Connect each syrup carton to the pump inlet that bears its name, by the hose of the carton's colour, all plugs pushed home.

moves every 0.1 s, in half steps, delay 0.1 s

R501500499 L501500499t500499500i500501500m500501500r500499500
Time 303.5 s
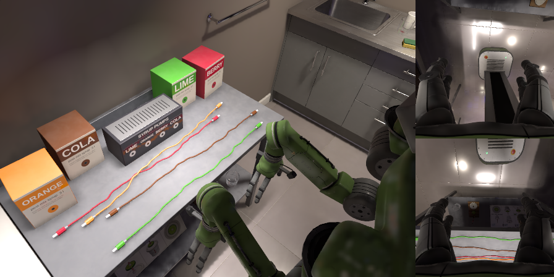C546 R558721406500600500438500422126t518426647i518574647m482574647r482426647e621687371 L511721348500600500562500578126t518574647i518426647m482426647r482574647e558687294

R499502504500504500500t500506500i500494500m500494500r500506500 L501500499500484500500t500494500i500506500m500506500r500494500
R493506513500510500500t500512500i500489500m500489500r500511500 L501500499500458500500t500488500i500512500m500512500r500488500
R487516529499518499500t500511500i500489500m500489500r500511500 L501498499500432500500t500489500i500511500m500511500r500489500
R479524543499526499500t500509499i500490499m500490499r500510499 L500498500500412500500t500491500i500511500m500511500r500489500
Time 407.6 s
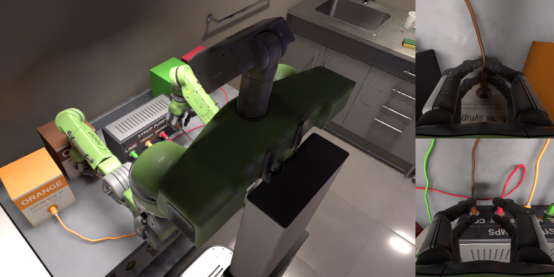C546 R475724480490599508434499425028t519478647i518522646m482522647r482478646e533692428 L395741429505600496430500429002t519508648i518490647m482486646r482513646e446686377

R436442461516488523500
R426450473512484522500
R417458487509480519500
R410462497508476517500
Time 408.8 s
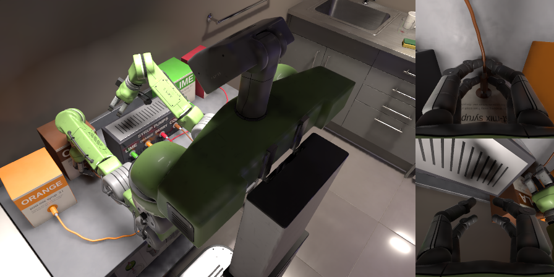C546 R416698473448585511476499403028t519478647i518522646m482522647r482478646e507688435 L395741429505600496430500429002t519508648i518490647m482486646r482513646e446686377

R404482491504486510500
R403490484
R403496478501498504500
R403498475
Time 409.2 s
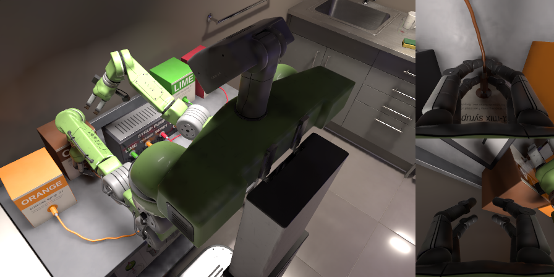C546 R395695471443582508485500401028t519478647i518522646m482522647r482478646e495681438 L395741429505600496430500429002t519508648i518490647m482486646r482513646e446686377

R407500474
R423506479
R445514485
R472526493
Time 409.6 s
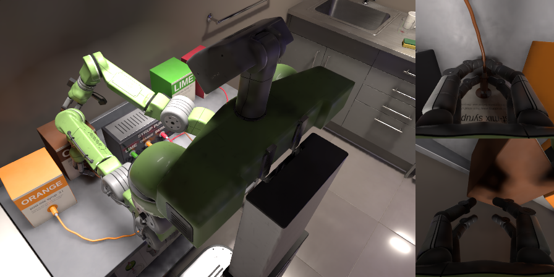C546 R376695466443582508485500401028t519478647i518522646m482522647r482478646e482670436 L395741429505600496430501429002t519508648i518490647m482486646r482513646e446686377

R490534498
R500538503
R503536503
R504528502
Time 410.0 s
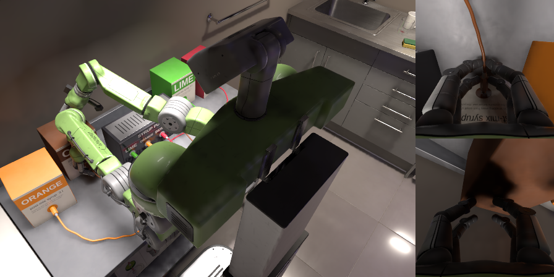C546 R373702465442581509485500401027t519479647i518522646m482522647r482478646e480671436 L395741429505600496430501429002t519508648i518490647m482486646r482513646e446686377

R504530499
R503532500t500499500i500500501
hold
hold
L493500507
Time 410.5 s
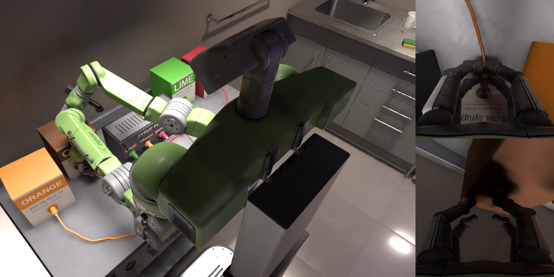C546 R373702465441580509485500401027t518478646i518521646m482522647r482478646e480672436 L395741429505600496430501429002t519508648i518490647m482486646r482513646e446686377

Rm500499500r500501500 L485498514
Rt500504499i500495499m500493498r500506498 L481498518
Rt500507498i500490497m500489496r500511496 L481500518
Rt500509498i500488497m500488496r500512496 L481496518
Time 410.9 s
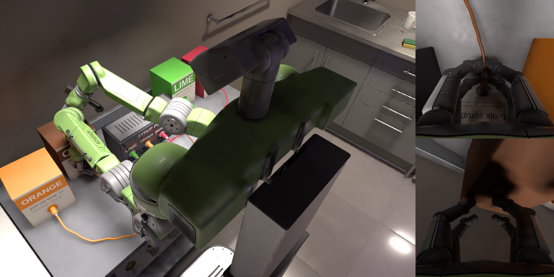C546 R373702465441580509485500401026t518478646i518520645m482518646r482481645e480672436 L393741430506600496430501429002t519508648i518490647m482486646r482513646e444685380

Rt501507498i500491498m500494498r500507498 L482496516
Rt501503500i500498501m500500501r500501501 L485496514
Rt501499501i500504502m500505502r500496502 L487496512499500501500
Rt501497502i500506503m500506502r500494502
